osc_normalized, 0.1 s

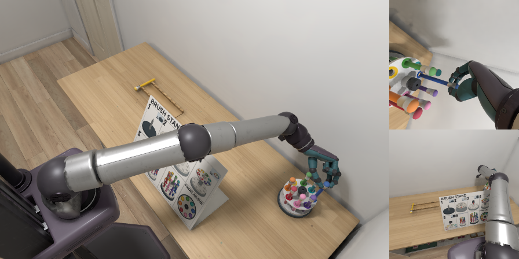R 705 -429 1024, -45 -70 -55, 85 -53 -3, 12, tips 15 33 124, 24 59 125, 6 60 125, -10 43 56, -22 42 51. Base. Camera 114 -480 1836, 39 48 -79, 78 -63 0

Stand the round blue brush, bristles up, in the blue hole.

[-0.006, -0.001, -0.015, 0.000, 0.000, 0.000, 1.00, 0.000, 0.000, 0.000, 0.000, 0.000, 0.000, 0.000, 0.000, 0.000, 0.000, 0.000, 0.000, 0.000, 0.000, 0.000, 0.000, 0.000, 0.000]
